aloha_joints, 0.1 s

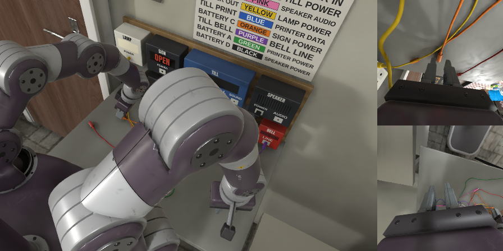R joints 31 -16 52 121 19 20 -74, 269 -285 208, 11 6 -99, -43 90 1, 24. L joints -5 48 50 48 -34 43 127, 500 234 40, -4 39 -92, -100 -9 0, 22. Torso joints 781. Base. Camera -50 -307 896, 57 26 -78, 48 -88 6
[-0.092, 0.846, 0.870, 0.839, -0.591, 0.758, 2.221, 0.23, 0.539, -0.283, 0.905, 2.121, 0.331, 0.354, -1.289, 0.26, 0.781, 0.000, 0.000, 0.000]

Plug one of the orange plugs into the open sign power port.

[-0.083, 0.873, 0.870, 0.825, -0.593, 0.726, 2.206, 0.23, 0.540, -0.283, 0.905, 2.120, 0.331, 0.354, -1.290, 0.26, 0.781, 0.000, 0.000, 0.000]
